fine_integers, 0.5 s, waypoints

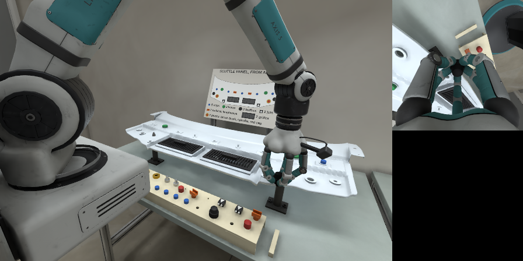R 445 -314 190, 0 0 -100, -12 99 0, 23, tips 0 -19 146, 18 -6 145, 12 15 146, -12 16 146, -19 -6 145. Base. Camera -66 -357 485, 80 50 -33, 53 -85 1
44509,-31379,18987,1939,-31332,46,2270,0,-1917,14573,1796,-584,14506,1158,1515,14608,-1194,1582,14583,-1880,-627,14514,0,0,0

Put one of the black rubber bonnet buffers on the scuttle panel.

58727,-45134,21253,8609,-30286,31,771,0,824,12740,-1607,536,11819,-1190,-1682,11583,1150,-1511,11663,1572,535,11736,-1,-1,0
